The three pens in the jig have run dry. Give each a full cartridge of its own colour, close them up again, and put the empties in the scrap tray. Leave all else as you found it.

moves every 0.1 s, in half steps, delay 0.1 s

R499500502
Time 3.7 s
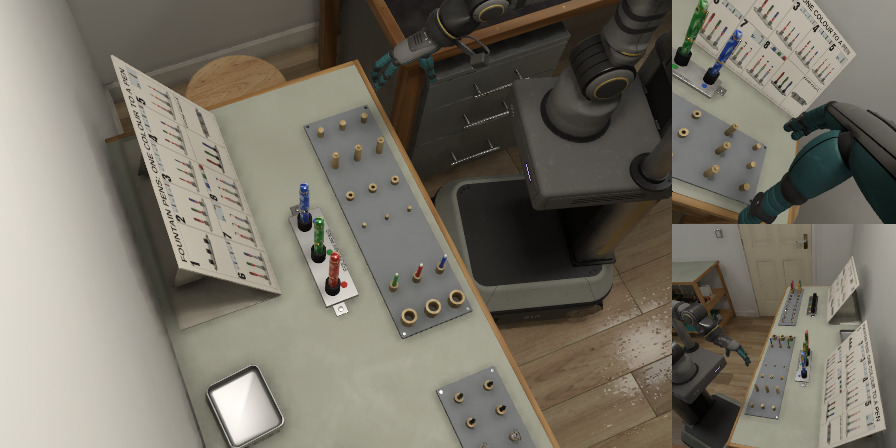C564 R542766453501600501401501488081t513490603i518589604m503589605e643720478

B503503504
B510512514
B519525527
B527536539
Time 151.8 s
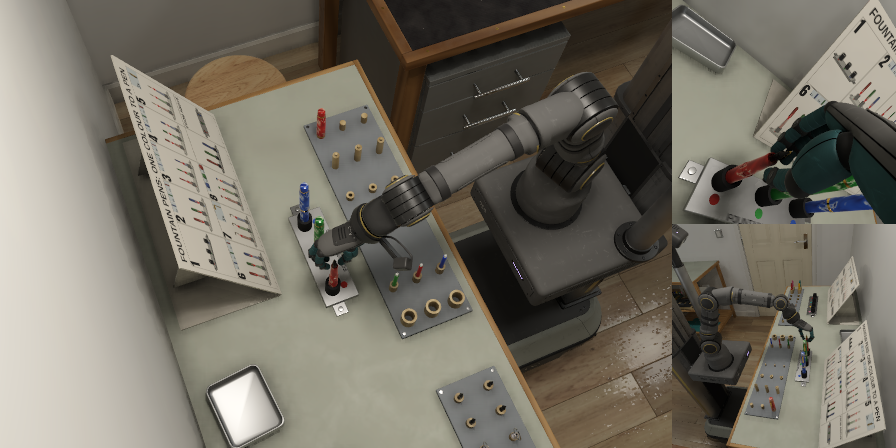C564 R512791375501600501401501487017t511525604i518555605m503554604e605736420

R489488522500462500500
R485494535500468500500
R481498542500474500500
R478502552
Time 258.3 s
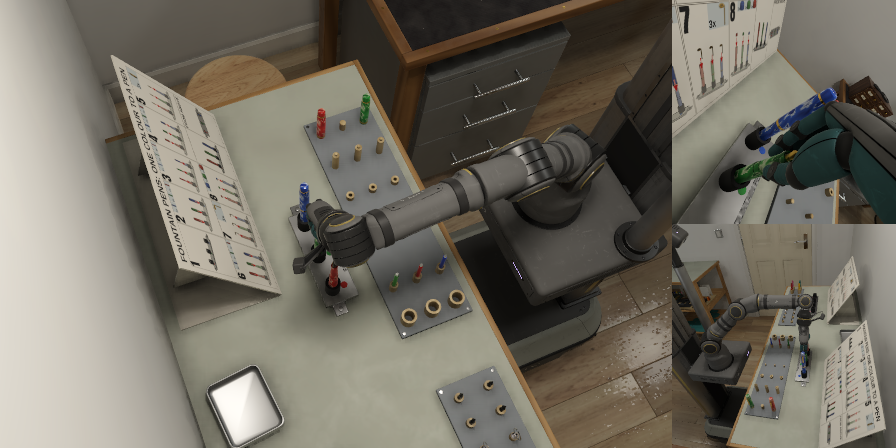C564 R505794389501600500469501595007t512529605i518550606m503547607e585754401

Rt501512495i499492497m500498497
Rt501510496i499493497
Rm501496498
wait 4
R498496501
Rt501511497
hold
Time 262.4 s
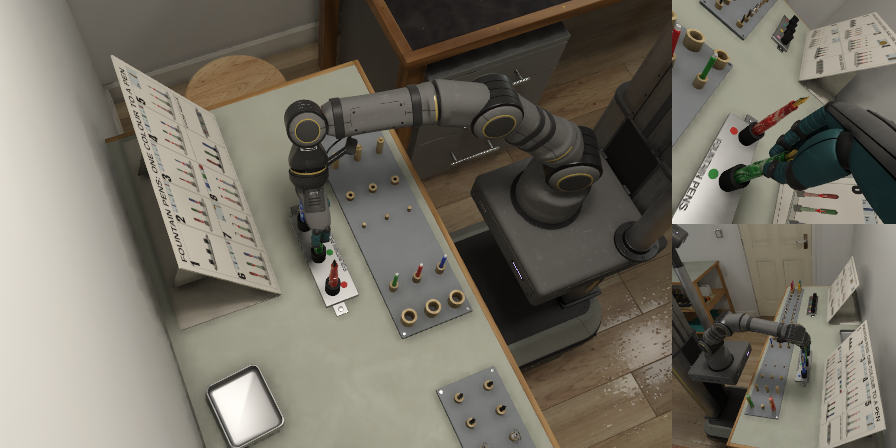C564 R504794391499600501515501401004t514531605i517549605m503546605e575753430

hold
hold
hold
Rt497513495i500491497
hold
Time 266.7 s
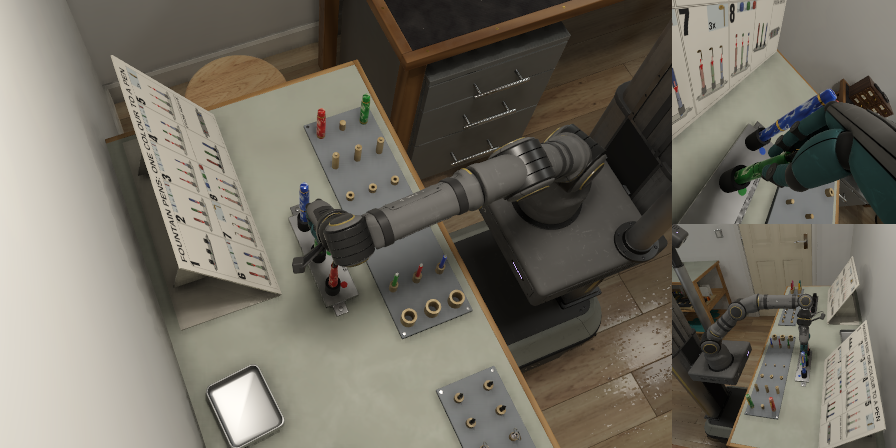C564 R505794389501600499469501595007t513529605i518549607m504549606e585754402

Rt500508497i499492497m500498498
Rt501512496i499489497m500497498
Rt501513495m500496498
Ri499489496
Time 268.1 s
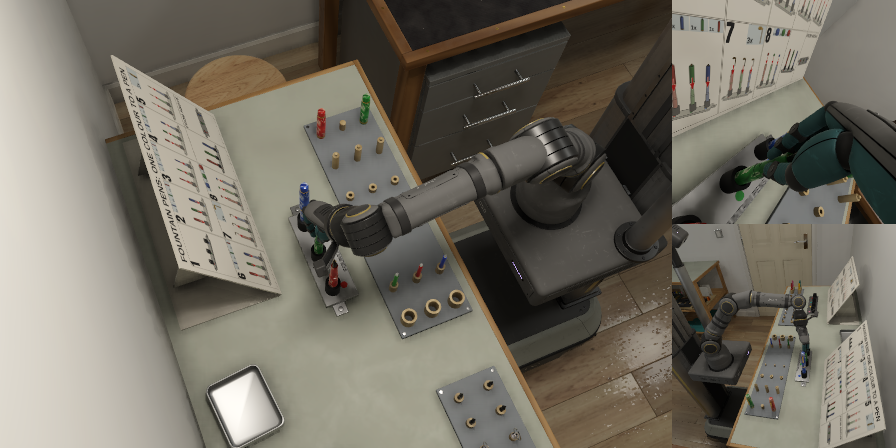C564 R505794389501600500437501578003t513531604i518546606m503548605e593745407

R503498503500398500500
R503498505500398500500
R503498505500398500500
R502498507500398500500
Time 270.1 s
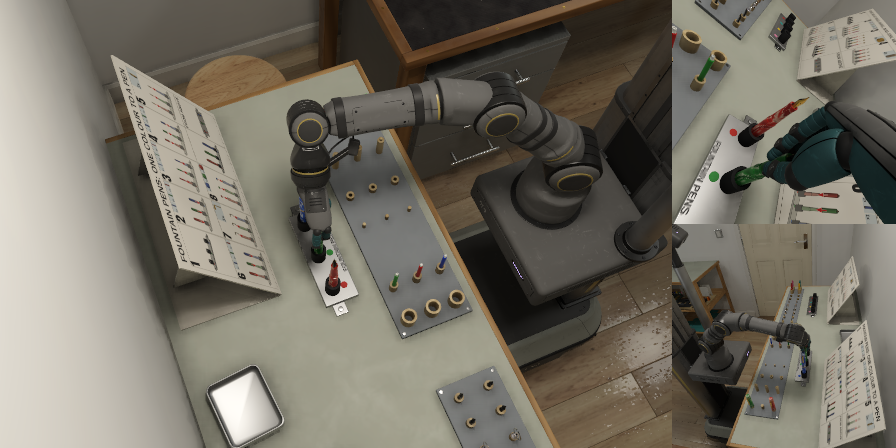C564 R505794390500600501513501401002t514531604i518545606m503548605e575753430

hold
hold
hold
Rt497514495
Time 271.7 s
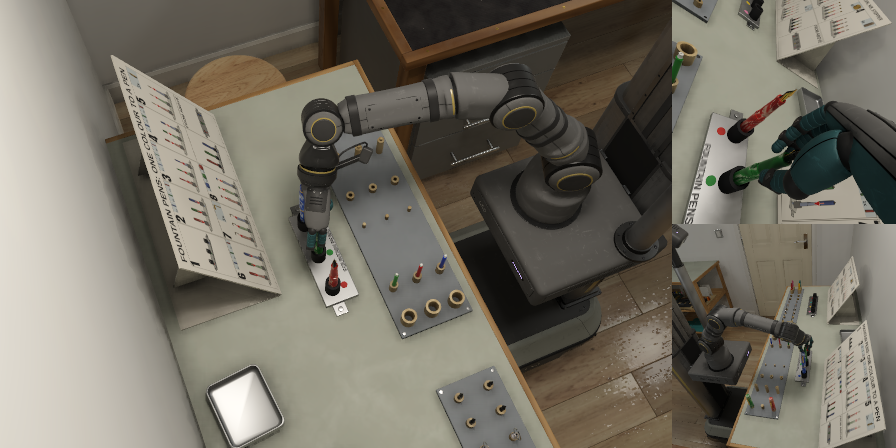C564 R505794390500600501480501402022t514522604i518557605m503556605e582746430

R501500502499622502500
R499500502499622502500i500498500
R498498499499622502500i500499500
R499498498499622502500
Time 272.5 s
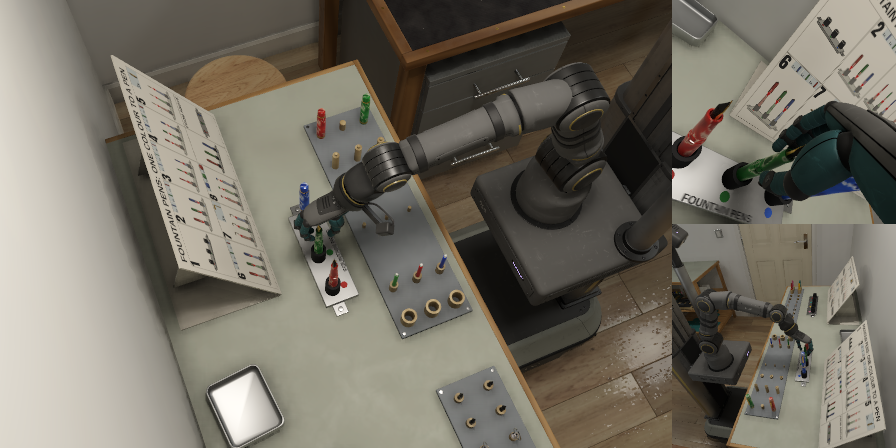C564 R506794390503600500400503495022t513522604i518557605m503557605e603736424

R496496501505624504500
R496496501503624503500
R496498501505624504500
R496498501504622501500
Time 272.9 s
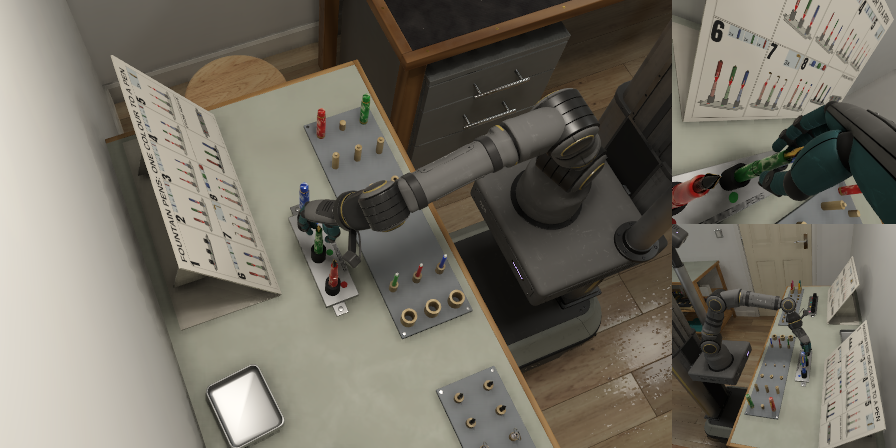C564 R505794390502600499419503558022t513522604i518557605m503557605e598740414

R498500499504606501500
R501500498502584499500
R502500501502552499500
R502500501502528499500
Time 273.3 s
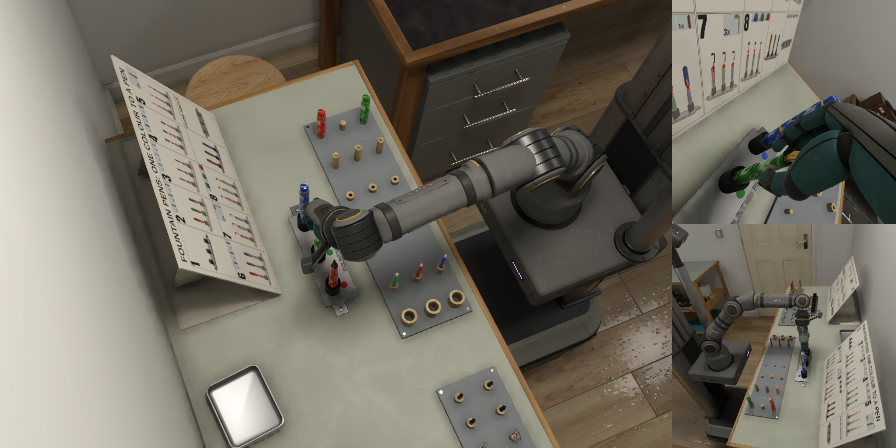C564 R505794389501600499462501592022t513522604i518557605m503557605e588750404

hold
hold
hold
hold
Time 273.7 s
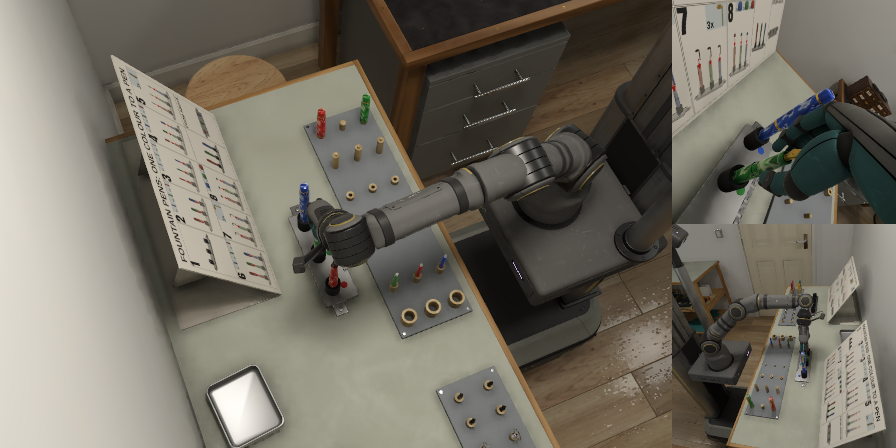C564 R505794389501600500469500595022t513522604i518557605m503557605e585754402

Rt500502500i500499500m500497500
Rt500505500i500496500m500495500
hold
Rt500504500i500496500m500495500
Rt500504500i500496500m500495500
Rt500504500i500496500m500495500
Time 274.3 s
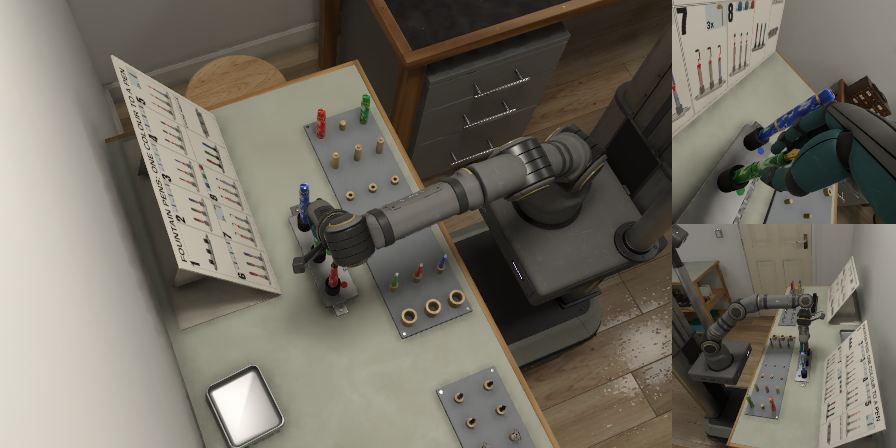C564 R505794389501600500469500595013t513527604i518553605m503552605e584754402

Rt500504500i500496500m500495500
Rt500499500i500496500m500495500
Rt500501500i499500500
Rt500507498i499497499m501499499
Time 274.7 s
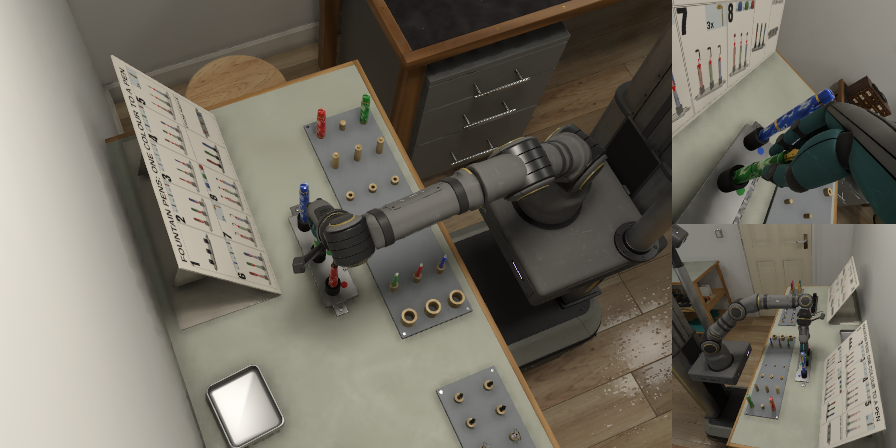C564 R505794389501600500469500595007t513529605i518550606m503546606e584754402

Rt501513496i499494498m501499498
Rt501511496i500494498
hold
Rt500509497m500497498
hold
R499498502500498500500m500497499
R499498502500484500500t501510497i499494498
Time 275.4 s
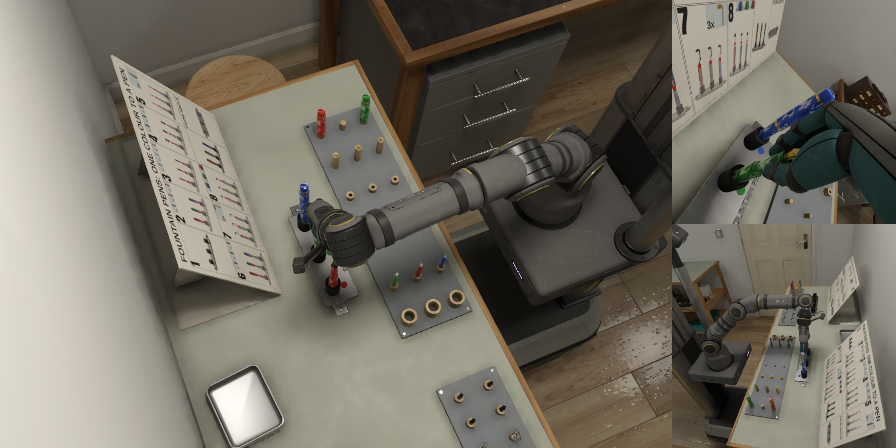C564 R505794389501600500469500595005t513530604i518549605m503546605e584754402

R499498502498468499500
R499498502498442499500i500493498
R500498500498422499500t501511496i500493497
R502500501500408500500
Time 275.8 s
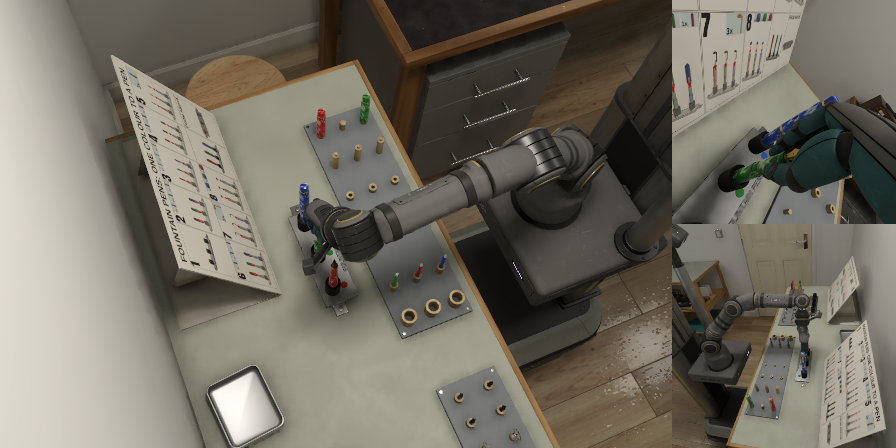C564 R505794389502600500452501588004t513530604i518549605m503546605e588750404

R502500501499402502500
R500500500499402502500
R500498500499400502500
R500498500500400500500t501512496i499492497m500497498
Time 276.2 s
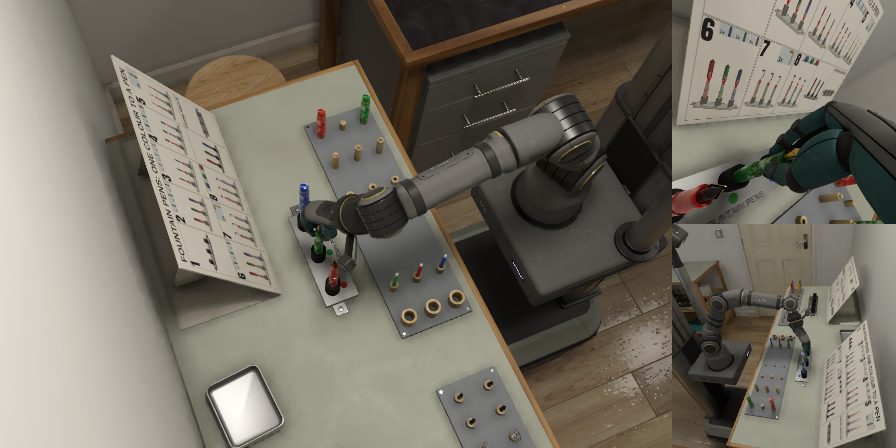C564 R505794390502600501414501552004t513531604i518549605m503546605e597741412

R499500502500400500500
R500500500498400499500
R500500500498400499500
R499498502499400502500
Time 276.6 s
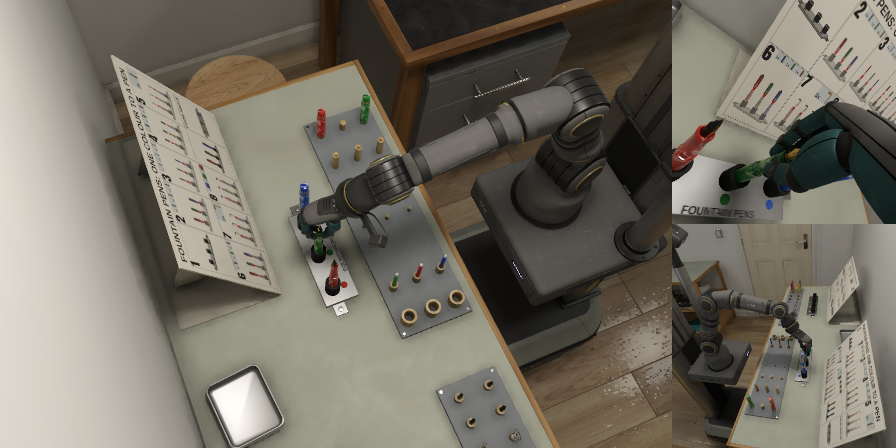C564 R505794390502600501400502500004t513531604i517550605m503546605e602736421

R499498502499400502500
R499498502499400502500
R500498500499400502500
R500498500498398501500
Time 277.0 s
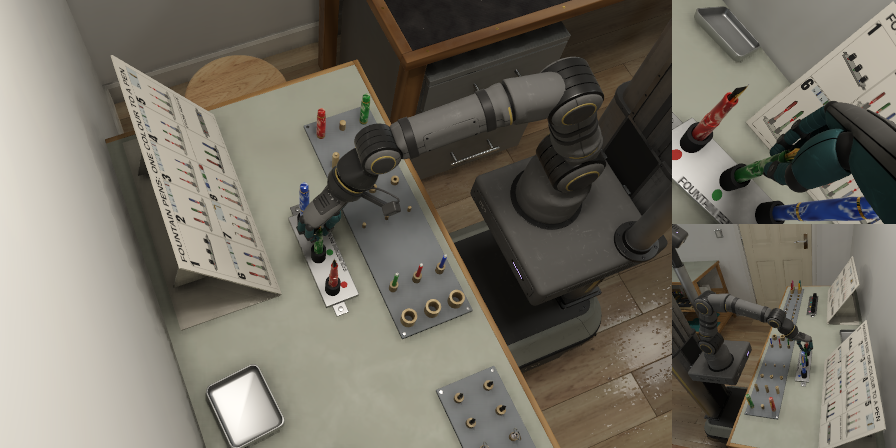C564 R505794390501600502414502449004t513532604i517550605m503546605e601736426

R500498500498398501500
R500498500498398501500
R500498500498398501500
R500500500498398499500
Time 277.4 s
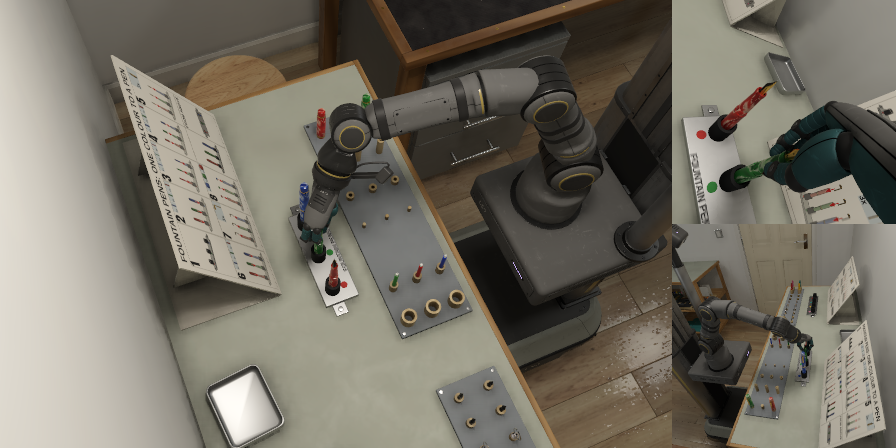C564 R505794390500600502454501411004t513531604i517549605m503546605e592740429

R499500502498402499500t500511496m501496498
R499500502500414500500
R499500502500432500500
R499498502500456500500
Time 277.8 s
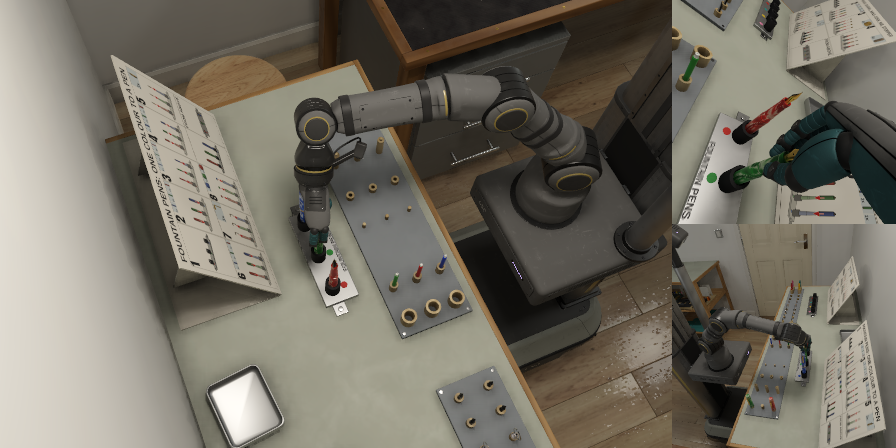C564 R505794391499600501503501400004t513531604i517549605m503546605e579749431

R500496500
hold
hold
hold
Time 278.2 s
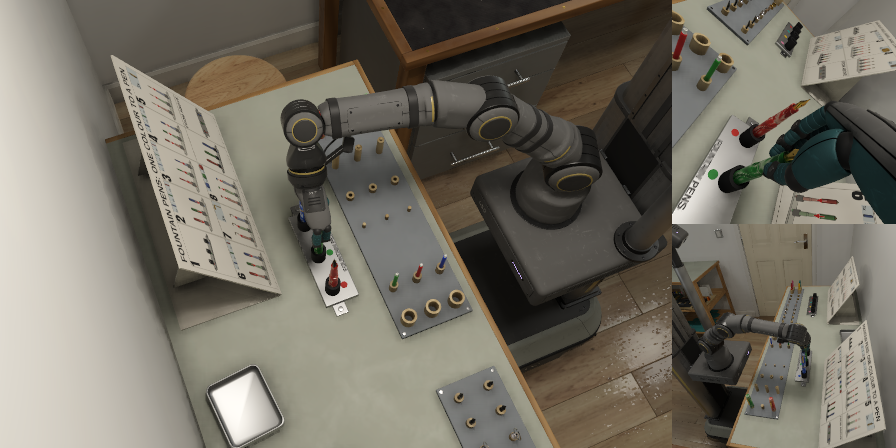C564 R504794391499600501517501402004t513531604i517549605m503546605e573754430

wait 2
Rt499506498i500496499m500498499
R502498501t499500500i500499500m500499500
R502500501t500499500i500501500m500501500
R502502501500504500500t500499500i500502500m500502500
R501502502500518500500t500498500i500502500m500503500
R501502502500540500500t500498500i500503500m500503500
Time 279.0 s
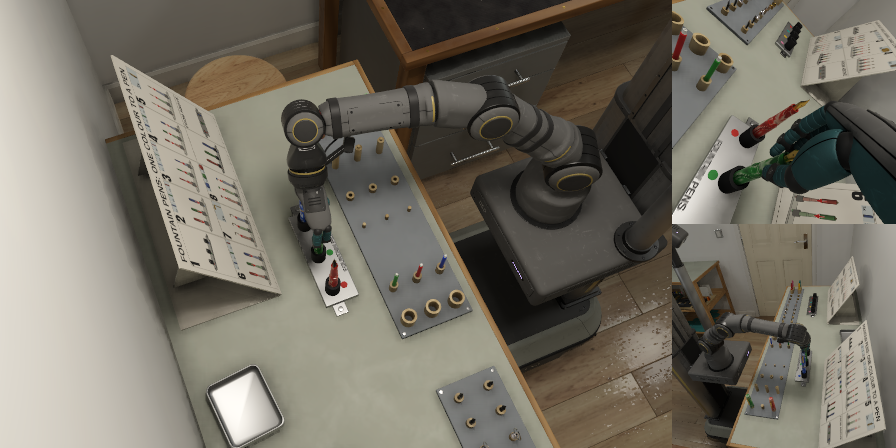C564 R505794390499600501516501401008t513529605i517551605m503548605e574754430

R500500500500570500500t500494500i500506500m500509500
R500500500500594500500i500504500
R502498499500610500500m500505500
R502498501500618500500i500501500
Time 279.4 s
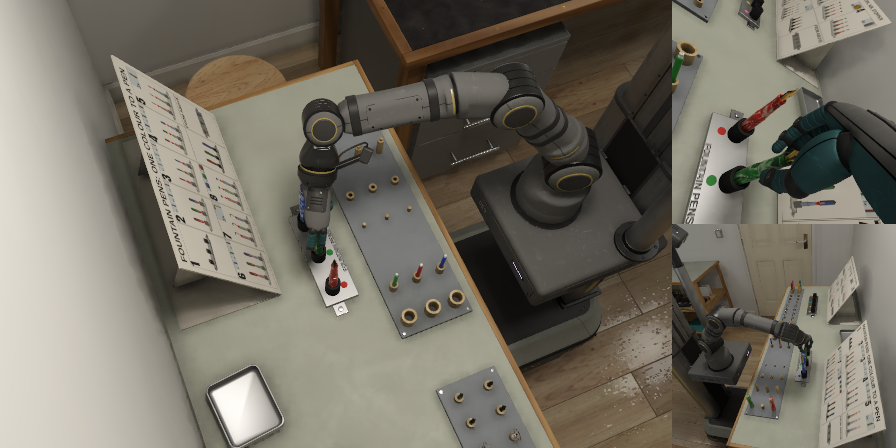C564 R505794390500600501479501402020t513523605i518556605m503556605e582746431

R502498501500622500500
R502498501499622502500
R500498500501622502500
R499496498501622502500
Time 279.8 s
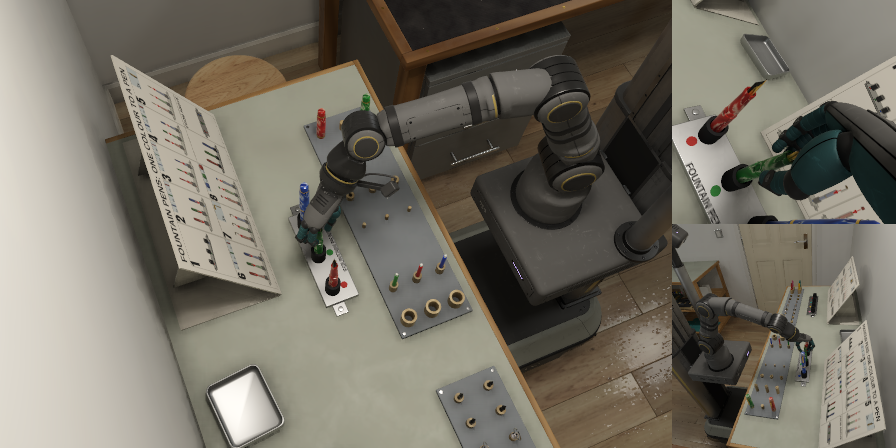C564 R506794390502600502424502435021t513523605i518556605m503557605e596738428

R497496497501622502500
R497494497501622504500
R496494499501622504500
R494494500503624505500
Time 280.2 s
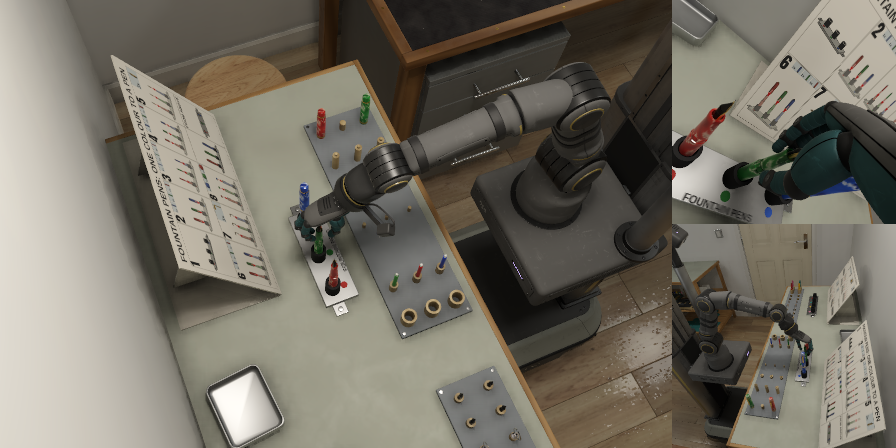C564 R506794390503600500400503495021t513522605i518556605m503557605e603736424

R493496502503624503500
R495496503504624501500
R495498503504624501500
R498500501504622501500
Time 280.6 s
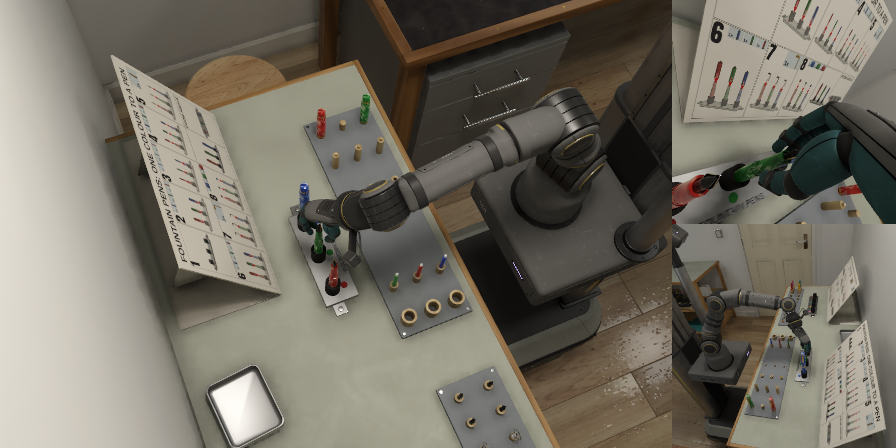C564 R505794390502600499419502558021t513522605i518556605m503557605e598739415

R498502499504606501500
R501502498504584499500
R502502499502552499500
hold
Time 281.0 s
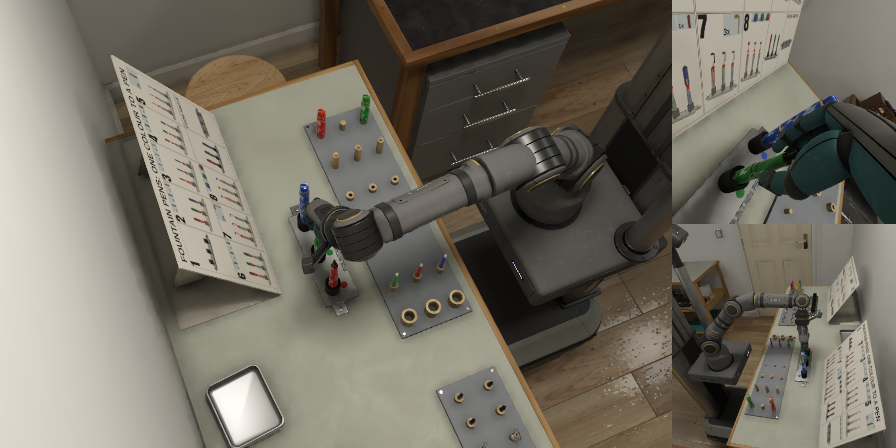C564 R505794389501600499462501592021t513522605i518556605m503557605e588750404

hold
R499500502500504500500
hold
hold
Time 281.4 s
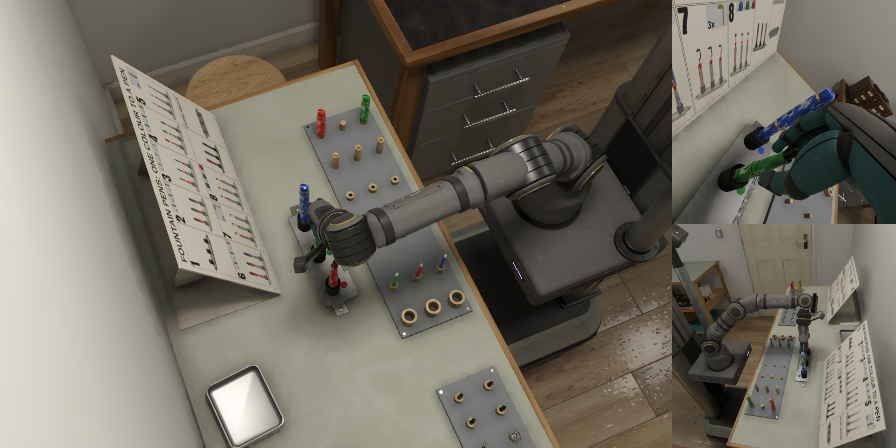C564 R505794389501600499469501595021t513522605i518556605m503557605e585754402

Rt500503500i500498500m500498500
Rt500505500i500496500m500495500
Rt500505500
Rt500505500i500496500m500495500
Rt500505500i500496500m500495500
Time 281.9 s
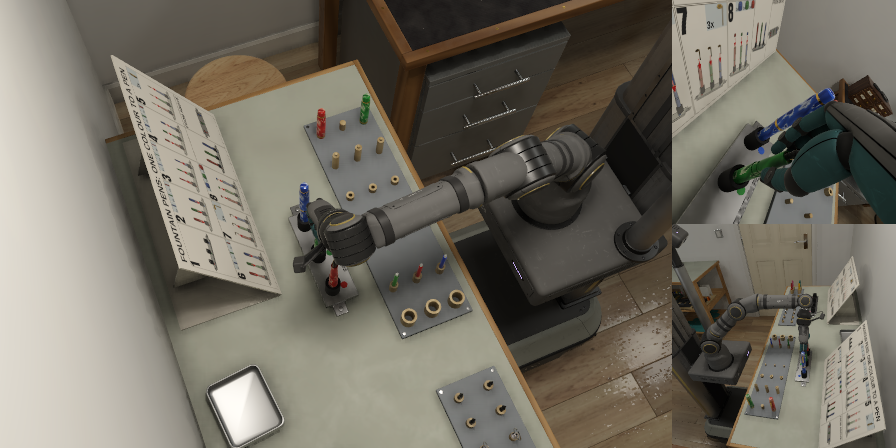C564 R505794389501600499469501595014t513526605i518553605m503553605e585754402

Rt500505500i500496500m500495500
Rt499500500i500495500m500495500
Ri500501500m500495500
Rm500495500
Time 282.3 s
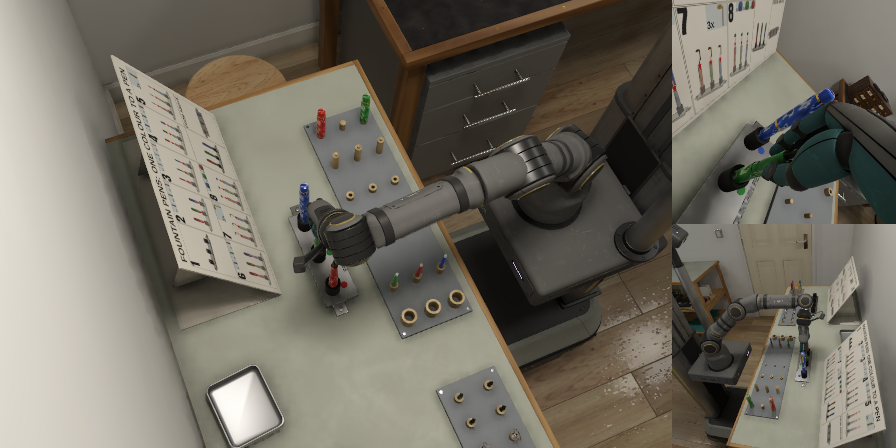C564 R505794389501600499469501595007t513529605i518550606m503547605e585754402

Rt500508498i500496499m500500499
Rt501512497i500492498m501499498
Rt501508498i500494499
Rt501508498i499494498
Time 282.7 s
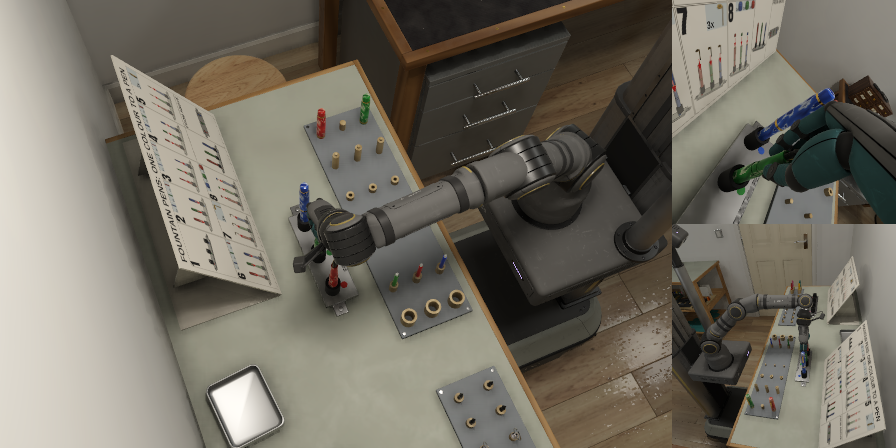C564 R505794389501600499469501595005t513530605i518550606m503546605e585754402

Rt501509497i499493498m500497499
Rt501510497i499492497
R499498502500498500500
R500500500500484500500
R500500500500468500500
R500498500500444500500
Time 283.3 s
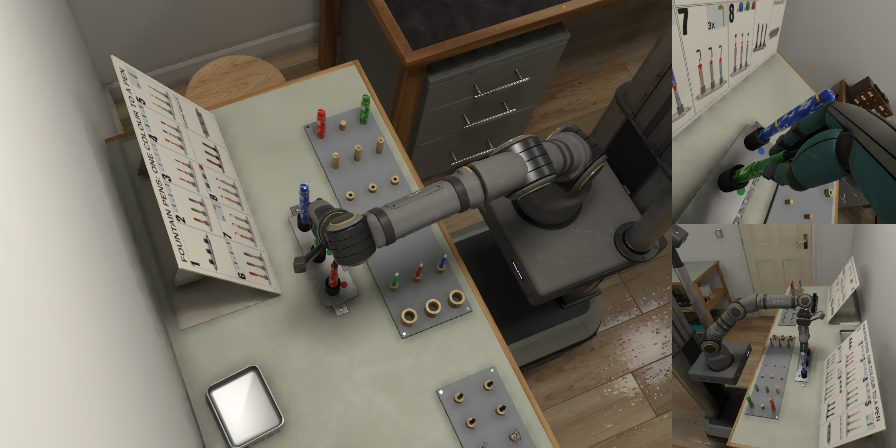C564 R505794389501600500467501595004t513530605i518549606m503545605e585753402

R500498500500422500500
R502498501500408500500
R502498501500402500500
R500498500500400500500
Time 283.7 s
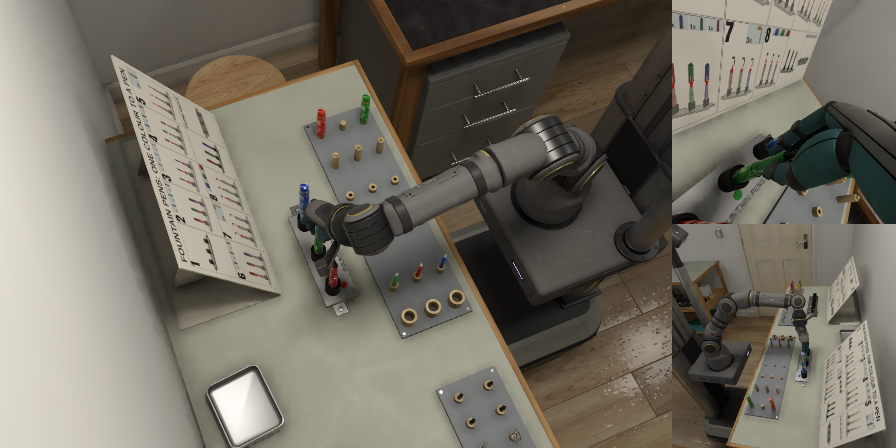C564 R505794389502600500436501577004t513530605i518549605m503545605e593745408

R500500500500400500500
R500500500498400499500t501511496m500498499
R501500502498400501500
R499500502498400501500
